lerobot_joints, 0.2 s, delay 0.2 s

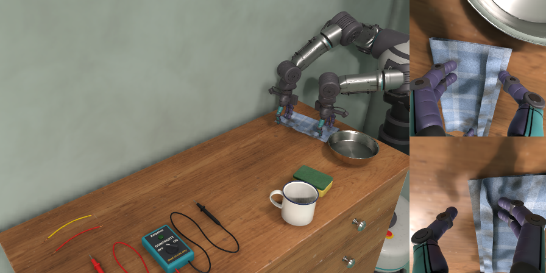R joints 120 -10 -20 74 29 -51 148, 421 -207 802, 1 0 -100, -98 -19 -1, 42, tips 0 -27 96, 8 26 97, -8 26 97. L joints 97 -19 61 35 128 84 59, 371 -70 808, -17 -3 -99, 97 18 -17, 43, tips 0 27 96, 8 -26 97, -8 -27 97. Torso joints 213. Camera 1398 606 1559, -51 -65 -56, -79 62 0
{"right_j1.pos": 120.0, "right_j2.pos": -9.5, "right_j3.pos": -19.8, "right_j4.pos": 73.7, "right_j5.pos": 28.6, "right_j6.pos": -51.3, "right_j7.pos": 148.4, "right_grip.pos": 51, "right_thumb_x.pos": 0.0, "right_thumb_y.pos": -27.2, "right_thumb_z.pos": 96.4, "right_index_x.pos": 7.6, "right_index_y.pos": 26.1, "right_index_z.pos": 96.7, "right_middle_x.pos": -7.6, "right_middle_y.pos": 26.4, "right_middle_z.pos": 97.2, "left_j1.pos": 97.0, "left_j2.pos": -18.8, "left_j3.pos": 61.4, "left_j4.pos": 35.3, "left_j5.pos": 127.9, "left_j6.pos": 83.6, "left_j7.pos": 58.6, "left_grip.pos": 51, "left_thumb_x.pos": 0.0, "left_thumb_y.pos": 27.4, "left_thumb_z.pos": 95.9, "left_index_x.pos": 7.6, "left_index_y.pos": -26.3, "left_index_z.pos": 96.5, "left_middle_x.pos": -7.6, "left_middle_y.pos": -26.8, "left_middle_z.pos": 97.0, "t1.pos": 212.7}

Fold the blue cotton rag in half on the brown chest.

{"right_j1.pos": 119.6, "right_j2.pos": -8.4, "right_j3.pos": -18.4, "right_j4.pos": 71.2, "right_j5.pos": 30.8, "right_j6.pos": -46.1, "right_j7.pos": 147.4, "right_grip.pos": 51, "right_thumb_x.pos": 0.0, "right_thumb_y.pos": -27.2, "right_thumb_z.pos": 96.4, "right_index_x.pos": 7.6, "right_index_y.pos": 26.7, "right_index_z.pos": 97.1, "right_middle_x.pos": -7.6, "right_middle_y.pos": 26.6, "right_middle_z.pos": 97.2, "left_j1.pos": 97.0, "left_j2.pos": -18.8, "left_j3.pos": 61.4, "left_j4.pos": 35.2, "left_j5.pos": 127.9, "left_j6.pos": 83.6, "left_j7.pos": 58.6, "left_grip.pos": 52, "left_thumb_x.pos": 0.0, "left_thumb_y.pos": 27.6, "left_thumb_z.pos": 95.9, "left_index_x.pos": 7.6, "left_index_y.pos": -26.5, "left_index_z.pos": 96.4, "left_middle_x.pos": -7.6, "left_middle_y.pos": -26.6, "left_middle_z.pos": 96.2, "t1.pos": 212.7}
